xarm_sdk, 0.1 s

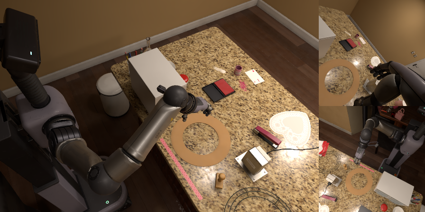R 504 -322 310, 0 1 -100, 100 0 0, 66, tips 13 0 104, 18 79 105, 3 79 105, -10 79 102. Camera 166 -666 1026, 29 50 -82, 87 -49 0
arm.set_servo_cartesian([503.9, -321.9, 310.4, -179.9, -0.4, 90.2])
arm.set_gripper_position(697)
arm.move_thumb(12.7, -0.1, 104.4)
arm.move_index(17.7, 78.5, 105.3)
arm.move_middle(3.4, 78.8, 105.2)
arm.move_ring(-10.5, 79.1, 102.3)

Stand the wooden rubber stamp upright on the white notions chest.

arm.set_servo_cartesian([518.2, -381.8, 281.6, -180.0, -0.1, 90.1])
arm.set_gripper_position(695)
arm.move_thumb(12.1, 0.3, 104.6)
arm.move_index(17.7, 78.7, 105.3)
arm.move_middle(3.4, 78.8, 105.3)
arm.move_ring(-10.5, 78.9, 102.3)
